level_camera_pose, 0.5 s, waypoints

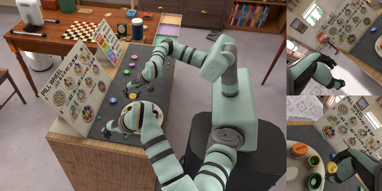R -47 795 768, 0 100 1, -99 -1 14, 33, tips 13 16 104, 18 61 105, 3 63 105. L -90 672 444, 1 100 0, 96 0 -29, 45, tips 13 -11 105, 18 -69 106, 3 -68 105. Camera 881, 1 72 70, 100 -1 0
R488699442500600501401499514033t500500500i500500500m500500500 L478668361501600500596500471045t500500500i500500500m500500500

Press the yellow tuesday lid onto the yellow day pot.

R486702429500600500400500509018t500510498i500494500m500496499 L478668361501600500596500471046t500501500m500500501
